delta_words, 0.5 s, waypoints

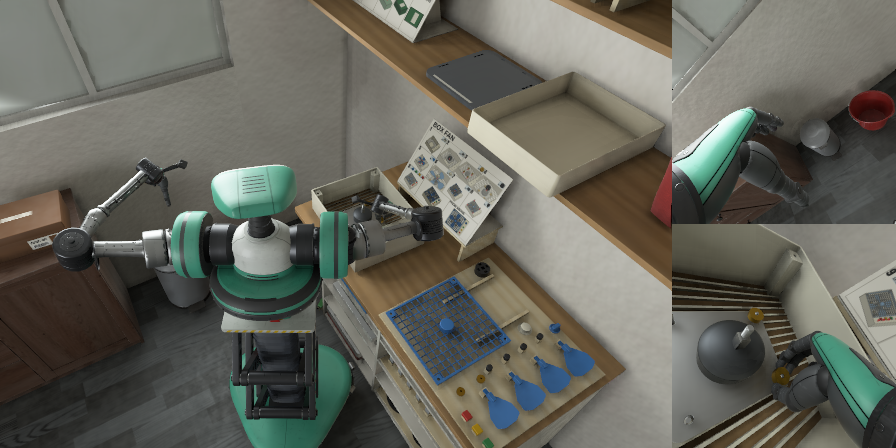R 180 1462 1337, 0 100 0, 37 0 93, 20, tips 15 30 124, 23 66 125, 6 64 124, -10 40 64, -21 39 58. L -614 1175 1211, 0 100 0, 42 0 -91, 96, tips 15 12 123, 21 -106 124, 4 -106 125, -13 -107 122, -28 -104 102. Base. Camera 2271, 0 74 67, 100 1 0

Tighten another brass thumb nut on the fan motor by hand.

R down 1 away 1 cw 61 tipleft 1 close 17t503526490i499489497m500489496r500500494l501501495 L right 0 B500500500
